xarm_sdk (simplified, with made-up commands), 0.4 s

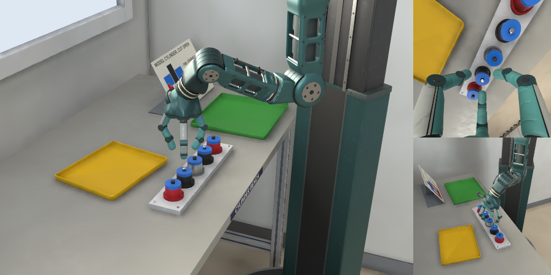R 322 -132 925, 0 0 -100, -43 90 0, 49, tips 0 -32 152, 29 16 152, -29 17 152. Base. Camera 1043 892 1576, -55 -71 -45, -79 61 1
arm.set_servo_cartesian([322.4, -131.9, 924.5, 180.0, 0.2, -154.5])
arm.set_gripper_position(281)
arm.move_thumb(0.0, -32.2, 152.2)
arm.move_index(28.5, 16.5, 152.4)
arm.move_middle(-28.7, 16.6, 152.0)
base.move(0.0, 0.0, 0.0)

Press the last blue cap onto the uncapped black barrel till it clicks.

arm.set_servo_cartesian([302.1, -159.1, 949.0, 179.9, -0.1, -154.5])
arm.move_thumb(0.0, -32.3, 152.2)
arm.move_index(29.1, 16.9, 152.3)
arm.move_middle(-29.0, 16.8, 151.9)
base.move(0.1, 0.1, 0.0)
